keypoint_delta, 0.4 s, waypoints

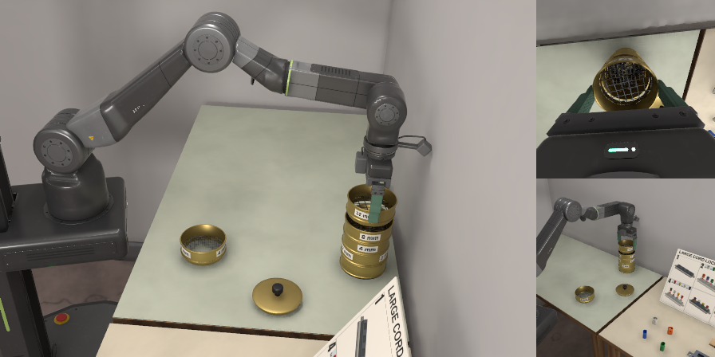R 242 703 1029, 0 100 0, -8 0 -100, 105. Base. Camera 878, 1 53 85, 100 -3 0

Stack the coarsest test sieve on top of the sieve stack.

R500505500499500489501500509 B500500500
